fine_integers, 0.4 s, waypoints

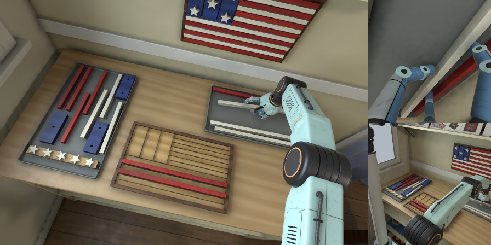R 737 -108 854, 21 0 -98, 98 3 21, 87, tips 0 2 141, 66 38 147, -66 38 146. Base. Camera 194 256 1647, 47 -3 -88, 13 -99 10
73677,-10761,85382,20689,21399,2218,8718,0,224,14054,6615,3807,14664,-6625,3767,14642,0,0,0

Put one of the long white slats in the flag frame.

70319,-10173,86208,22230,22144,61,8507,0,162,14026,6604,3810,14671,-6375,3432,14745,29,-9,-1
